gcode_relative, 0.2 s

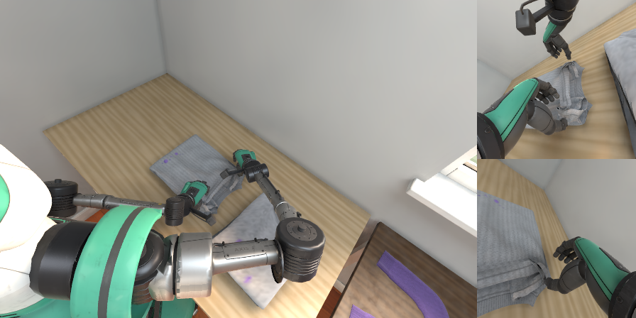R 510 -389 84, 21 5 -98, 93 28 22, 48, tips 15 15 124, 21 79 125, 4 79 125, -13 79 122, -28 81 109. L 341 -267 80, 18 -5 -98, -95 25 -19, 49, tips 15 -15 124, 21 -79 126, 4 -79 125, -13 -79 122, -28 -81 109. Base. Camera -64 -348 887, 61 -4 -79, 8 -99 11

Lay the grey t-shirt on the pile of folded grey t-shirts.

T1 G91 G1 X5.8 Y4.0 Z12.5 A-0.2 B1.3 C-0.1 S48.5
T2 G91 G1 X4.8 Y4.3 Z12.1 A0.0 B0.5 C0.8 S48.5
